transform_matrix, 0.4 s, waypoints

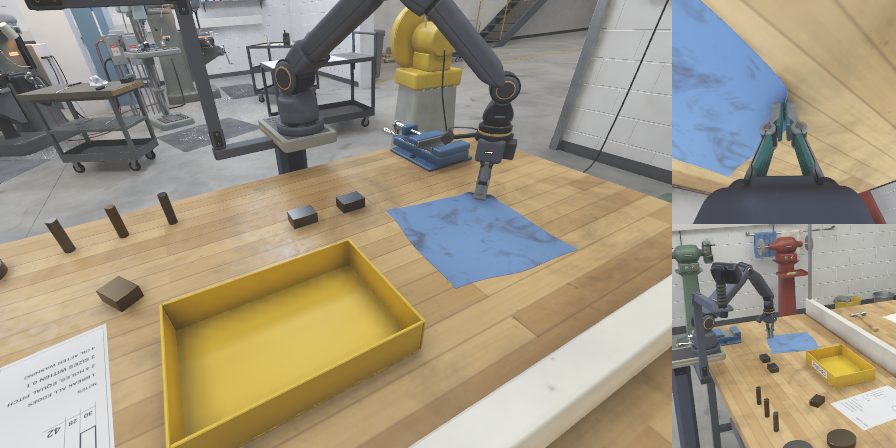R 518 275 16, 1 -1 -100, -60 80 -1, 3. Camera 959 -302 386, -75 35 -56, 45 89 -5
matrix: -0.801 -0.598 0.010 0.518 -0.598 0.801 -0.008 0.275 -0.003 -0.012 -1.000 0.016; gripper: 0.003

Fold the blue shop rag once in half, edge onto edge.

matrix: -0.996 -0.089 0.002 0.564 -0.089 0.996 0.001 0.189 -0.002 0.001 -1.000 0.155; gripper: 0.005
